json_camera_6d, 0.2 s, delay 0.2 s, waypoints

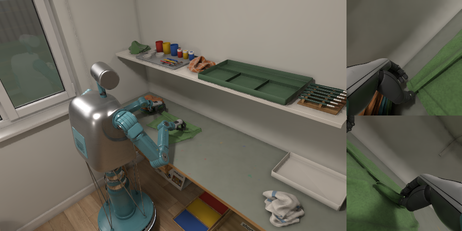R 68 105 1795, 41 58 71, 62 -74 26, 0, tips 15 44 123, 22 54 125, 4 53 124. L -96 -40 2061, 35 66 66, -71 65 -28, 36, tips 15 -21 124, 21 -73 126, 4 -72 126. Base. Camera 1875, -9 -85 -52
{"right": {"position": [0.068, 0.105, 1.795], "rotation": [-0.673, -0.332, 0.661, 0.617, -0.744, 0.255], "gripper": 0.000, "thumb": [0.015, 0.044, 0.123], "index": [0.022, 0.054, 0.125], "middle": [0.004, 0.053, 0.124]}, "left": {"position": [-0.096, -0.040, 2.061], "rotation": [0.612, 0.373, -0.698, -0.709, 0.649, -0.275], "gripper": 0.036, "thumb": [0.015, -0.021, 0.124], "index": [0.021, -0.073, 0.126], "middle": [0.004, -0.072, 0.126]}, "base": [0.000, 0.000, 0.000]}

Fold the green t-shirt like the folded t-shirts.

{"right": {"position": [0.068, 0.108, 1.795], "rotation": [-0.674, -0.335, 0.658, 0.622, -0.739, 0.260], "gripper": 0.000, "thumb": [0.019, 0.068, 0.110], "index": [0.020, 0.036, 0.116], "middle": [0.005, 0.046, 0.120]}, "left": {"position": [-0.097, -0.040, 2.061], "rotation": [0.603, 0.370, -0.707, -0.716, 0.641, -0.275], "gripper": 0.036, "thumb": [0.015, -0.022, 0.125], "index": [0.021, -0.072, 0.126], "middle": [0.004, -0.072, 0.126]}, "base": [0.001, 0.000, 0.000]}
